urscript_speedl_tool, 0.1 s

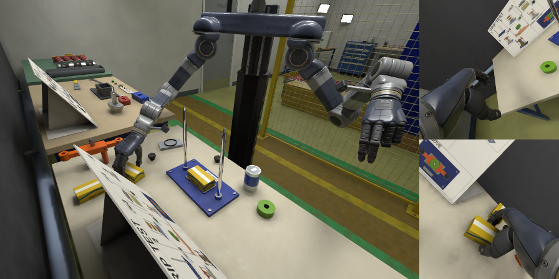R -278 490 571, -10 98 -18, -48 -20 -85, 54, tips 15 12 124, 23 81 125, 6 81 126, -10 40 66, -21 39 59. L 412 265 406, 2 95 -32, 64 23 73, 73, tips 15 -3 125, 24 -90 125, 6 -91 125, -10 -40 66, -22 -39 60. Base. Camera 517, 2 51 86, 100 -5 0

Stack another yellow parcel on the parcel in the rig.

speedl(in_tool([0.000, 0.000, 0.000, 0.00, 0.00, 0.00]), a=5) # right
rq_move(170) # right
set_thumb([0.000, 0.009, -0.003]) # right
set_index([0.001, -0.014, -0.004]) # right
set_middle([0.000, -0.013, -0.002]) # right
set_ring([0.000, 0.000, 0.000]) # right
set_little([0.000, 0.000, 0.000]) # right
speedl(in_tool([0.000, 0.000, 0.000, 0.00, 0.00, 0.00]), a=5) # left
rq_move(62) # left
set_thumb([0.000, 0.000, 0.000]) # left
set_index([0.000, 0.000, 0.000]) # left
set_middle([0.000, 0.000, 0.000]) # left
set_ring([0.000, 0.000, 0.000]) # left
set_little([0.000, 0.000, 0.000]) # left
set_base([0.000, 0.000, 0.00])
